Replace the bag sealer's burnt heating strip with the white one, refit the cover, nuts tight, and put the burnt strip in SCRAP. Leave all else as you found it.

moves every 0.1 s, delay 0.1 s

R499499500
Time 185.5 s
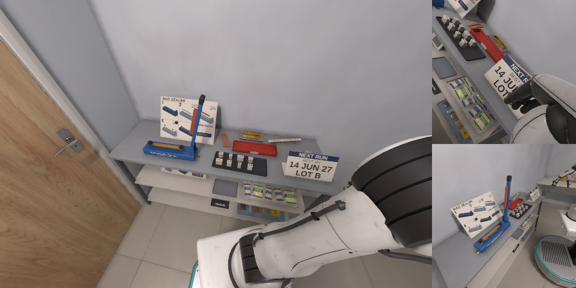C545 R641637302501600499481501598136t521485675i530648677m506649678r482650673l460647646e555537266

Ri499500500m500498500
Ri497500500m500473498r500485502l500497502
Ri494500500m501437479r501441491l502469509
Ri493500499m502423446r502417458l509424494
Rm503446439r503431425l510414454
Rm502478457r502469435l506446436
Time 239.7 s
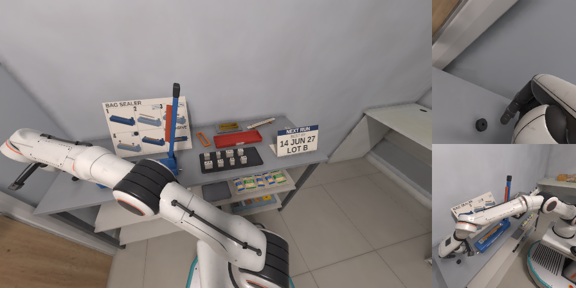C545 R336636349506596528406497533024t521535676i521598678m509562605r486557593l470555585e461574290

R537481501496517502500t500498500i500502500
R537482502496518502500
R538482504496518502500t500497500i500503500
R539484505497517501500t500497500i500503500
R539487506497518501500
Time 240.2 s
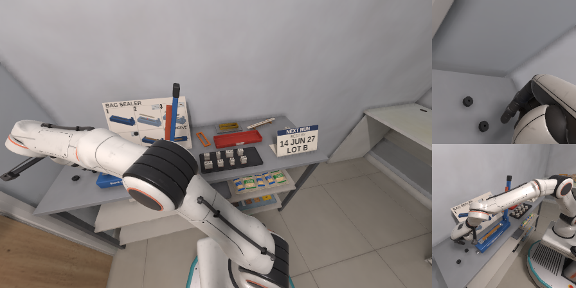C545 R356626350507598519422494562027t521533676i522601678m509561605r486557594l470555585e476556285

R540490505496518502500
R540492505496517502500
R540495506496517502500
R540499506496518502500
R541503506496518502500
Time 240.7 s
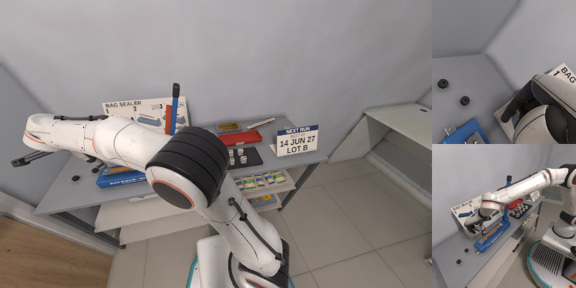C545 R377622352505599509447495584030t521531676i522602678m509561605r486557594l470555585e490546282

R541505505496517501500
R541507504496517501500
R539509504496516502500
R528513503497512501500
R516515502498508500500
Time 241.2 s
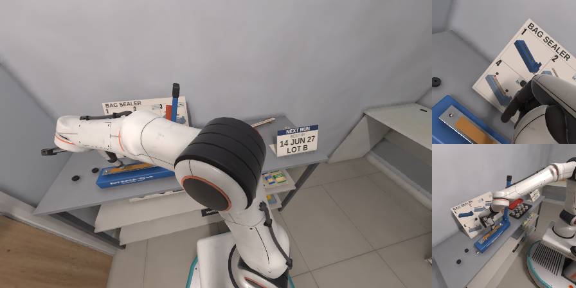C545 R397626354500600501475499597030t521531676i522602678m509561605r486557594l470555585e501540279

R507511501499504499500
hold
hold
hold
hold
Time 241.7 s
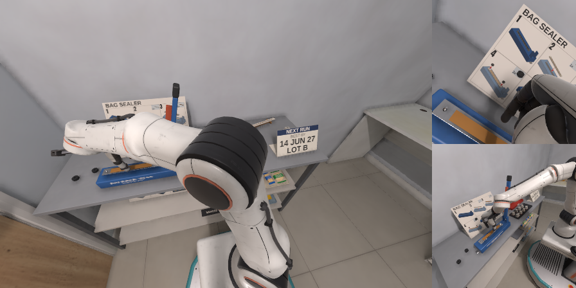C545 R400630354500600499480501598030t521531676i522602678m509561605r486557594l470555585e502540279

Rt500496501i500506502m499500505
Rt500483503i502517503m498504526
Rt500469502i506533501m497533558
Rt501464499i507532499m498565563
Rt500471496i508525497m501580541
Ri507513497m502546513
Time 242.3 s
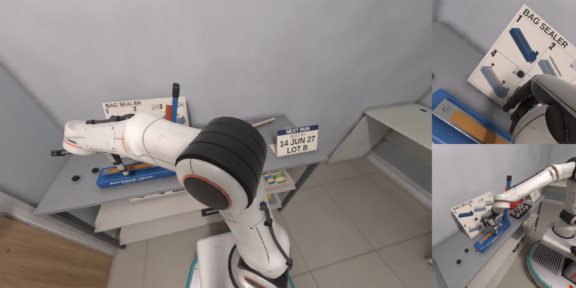C545 R400630354501600499480501598092t521501679i527635680m506592665r486557594l470555585e501540279

Rt500493498i504506498m503526501
hold
hold
R501500499t500502501i501500500m500498500
R500501499i500501500m500499500
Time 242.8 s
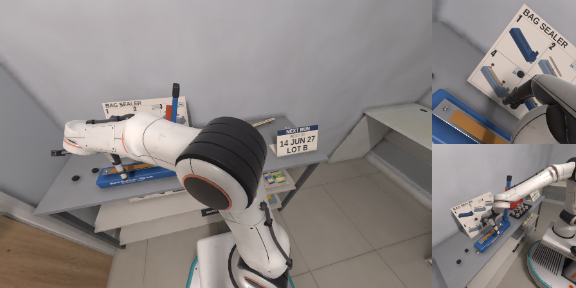C545 R400630354501600499480501598136t521484675i533644678m509648678r486557594l470555585e501540279

R500502500t500509502i500499500m500496500r500500498l500500498
R500503500t500504501i500499499m500497500r500500501l500500499
R501503499t500507501i500493500m500491500r500500501l500500501
R501503499t500510500i500490500m500489500l500500501
R500503499t500511500i500489500m500489500
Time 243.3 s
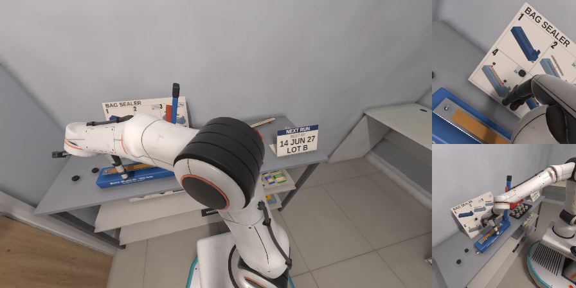C545 R400632354501600499480501598129t522491677i533640678m509642678r486557594l470555584e501540279

R500503499t500509499i500490499m500489499
R501503499t500509500i500491500m500488500
R501503499t500510500i500489500m500488500
R501503499t500511500i500488500m500488500
R501503499t500509500i500489500m500488500
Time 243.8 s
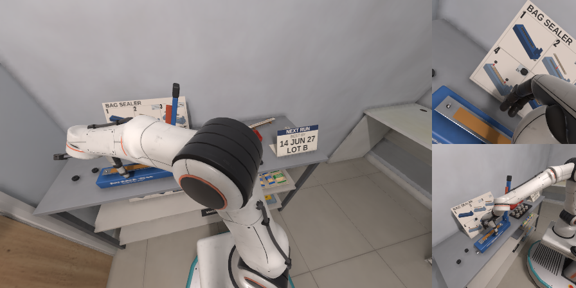C545 R399634354501600499480501598093t522508677i533623678m509623678r486557594l470555585e500540279

R501504500t500509500i500489500m500488500
R501506500t500510500i500488500m500488500
R501508500t500509500i500495500m500495500
R501510500t500510500i500495500m500495500
Rt500502499i500496499r500500499l501500499
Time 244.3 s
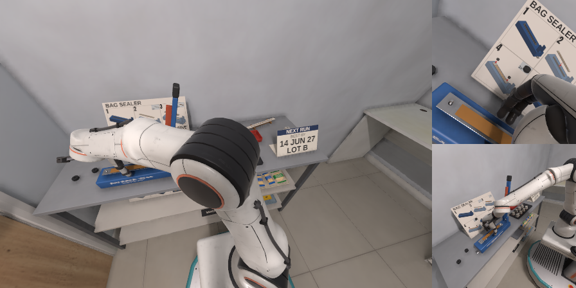C545 R399637354501600499480501598060t522524677i533605678m509605678r486557594l470555585e499541280

R501501500t500508499i500492499m500493499r500500496l501501497
Rt500502500i501499500m500499500r499500500l501500500
Rt500504500i500499500m500499500r499500500l500500501
Rt500499500i500500501m500499500r500500502
Rt500505500i500493500m500492500
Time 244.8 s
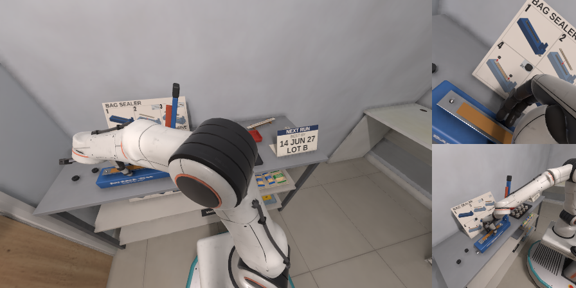C545 R399639354501600499480501598048t522531676i534600678m509601678r485557593l470556584e499541280

Rt500510500i500489500m500489500
Rt500511500i500494500m500496500
Rt499504500i500495500m500496500
Rt500503499i500498499m500497499r500500499
Rt501510497i499493498m500493498r500500496l500500497
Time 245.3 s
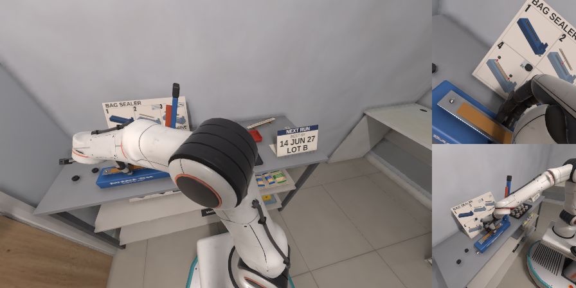C545 R399639354501600499480501598033t521538677i534592678m509592678r486557594l470556584e499541280

R501500499t502519495i498491497m499491496l501501496
Rr500500496
Rt501519495i499490497m499490496r500500496l501501496
Rm500490497r500500496
Rr500501496l501501497
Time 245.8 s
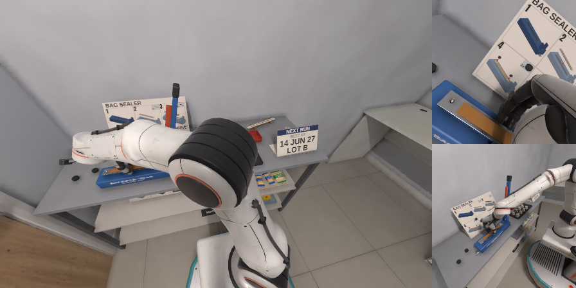C545 R399639354501600499480501598031t521539676i534591678m509591677r486557587l470557578e499541280

Rr500501496l500501497
hold
R501498499r499501496l500501497
R501494499e499496500
R501487500r499501497l500501497e499489500
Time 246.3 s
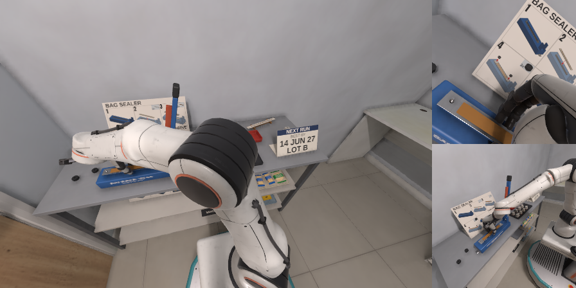C545 R399639354501600499480501598031t522539676i534591678m509591678r486558582l469558574e499541280

R501483500e499485500
R501487499t502519495r500502499e499488500
R501494499
hold
R501499500
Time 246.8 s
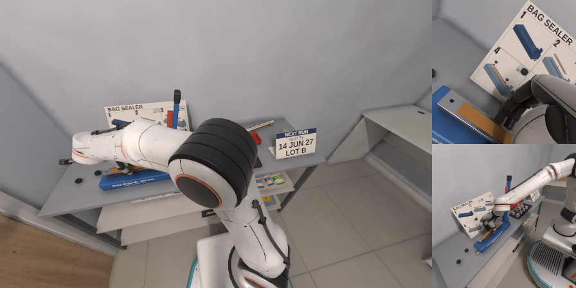C545 R399639354501600499480501598031t522539676i534591678m509591678r486560580l469559572e499541280

hold
hold
R496489499500499500500
R489480499500497500500
R475478498500495500500
R462484498500493500500
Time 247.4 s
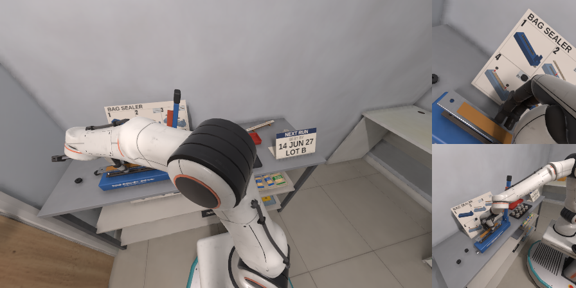C545 R395634354501600499477501597031t522539676i534591678m509591678r486560580l469559572e498541280

R454490497500492500500
R452495497500492500500
R451500498500492500500
R449505499501492501500
R450511500501492501500
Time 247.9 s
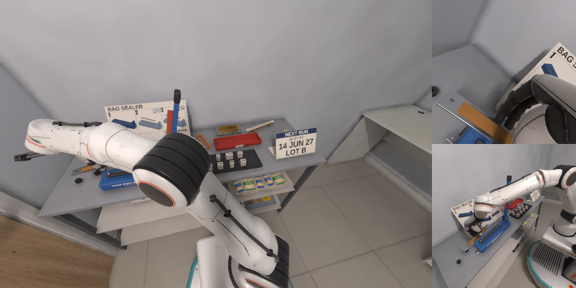C545 R366632353503600500462502592031t522539676i534591678m509591678r486560580l469559572e478555286

R452514500500493501500
R454517501500492502500
R456520501501492502500
R463521502501493502500
R469521502500494502500
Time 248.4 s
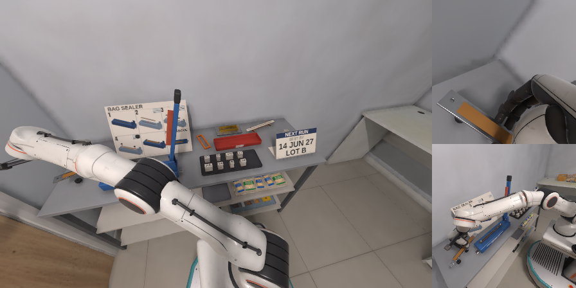C545 R344641354504600500450502587031t522539676i534591678m509591678r486560580l469559572e461574291

R478520503500496502500
R488520502501497502500
R496517501501498502500
R500512500
R502509500
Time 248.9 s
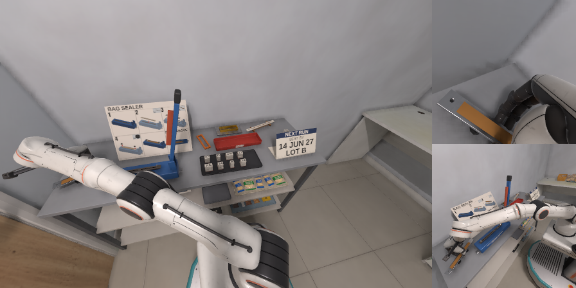C545 R335652355503600501444501583031t522539676i534591678m509591678r486560580l469559572e454590293

R502509499500500501500
R502507499
hold
hold
hold
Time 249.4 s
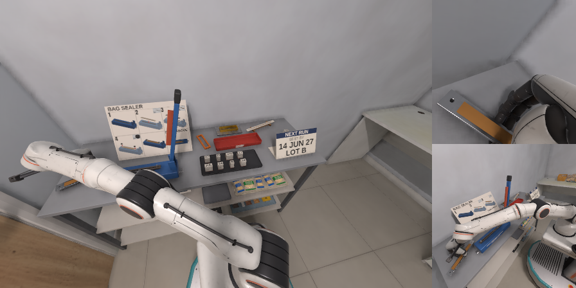C545 R336656355502600501444501583031t522539676i534591678m509591678r486560580l469559572e454588293

Rt502515496i499492498m499492497r500501499
Rt501506499i500497500m500497499
Rt500499500i500501500m500501500r500499500
R502499500i500501500r500499500
Rt500499500i500502500m500502500
Rt500498500i500502500m500502500
Rt500495500i500506500m500506500r500500502l500499501
